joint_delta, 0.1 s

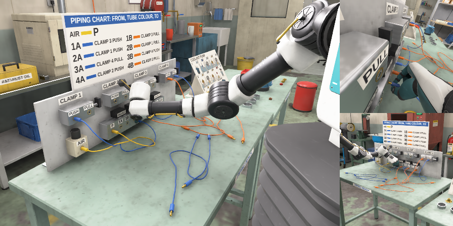R joints 27 35 51 -14 -77 126, 432 -680 58, 34 -28 -90, -64 -77 0, 0, tips 15 37 124, 16 56 125, 6 45 62, -10 43 56, -22 42 51. Torso joints 389. Base. Camera 433 385 528, -12 -92 -38, -99 13 1

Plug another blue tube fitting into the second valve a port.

R514497483494505497500t502512496i502488495m500500500r500500500l501499501 B500500500
